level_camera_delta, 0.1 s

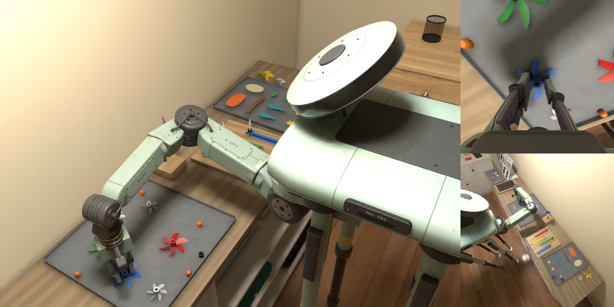R -350 1006 697, 0 100 0, 89 0 46, 27. Base. Camera 1041, -3 65 76, 100 5 0

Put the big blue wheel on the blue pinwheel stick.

R500500500500500500473 B500500500
